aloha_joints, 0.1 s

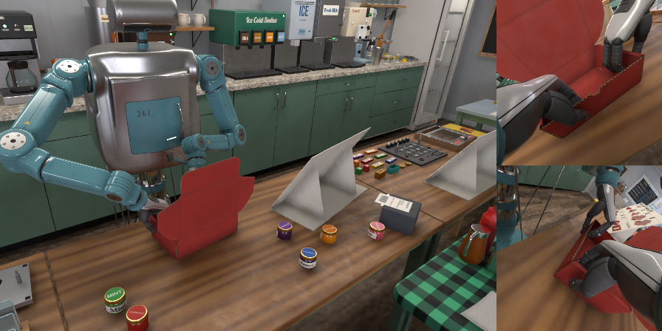R joints 60 42 -83 95 -87 51 123, 400 -113 44, 0 0 -100, -13 99 0, 15, tips 16 34 122, 21 64 124, 4 65 124. L joints 13 23 -56 123 -9 -78 70, 347 32 47, 2 -27 -96, -100 -4 -1, 0, tips 15 -40 124, 20 -52 125, 3 -52 125. Torso joints 339. Base. Camera 1282 -382 706, -74 51 -44, 55 83 4
[0.225, 0.399, -0.986, 2.153, -0.160, -1.363, 1.215, 0.00, 0.015, -0.040, 0.124, 0.020, -0.052, 0.125, 0.003, -0.052, 0.125, 1.052, 0.730, -1.445, 1.662, -1.512, 0.893, 2.149, 0.16, 0.016, 0.034, 0.122, 0.021, 0.064, 0.124, 0.004, 0.065, 0.124, 0.339, 0.000, 0.000, 0.000]

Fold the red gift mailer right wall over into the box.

[0.225, 0.399, -0.987, 2.138, -0.155, -1.357, 1.215, 0.01, 0.016, -0.068, 0.111, 0.019, -0.032, 0.115, 0.004, -0.046, 0.122, 1.054, 0.733, -1.446, 1.668, -1.515, 0.896, 2.157, 0.00, 0.018, 0.054, 0.115, 0.021, 0.051, 0.120, 0.004, 0.058, 0.122, 0.338, 0.000, 0.000, 0.000]
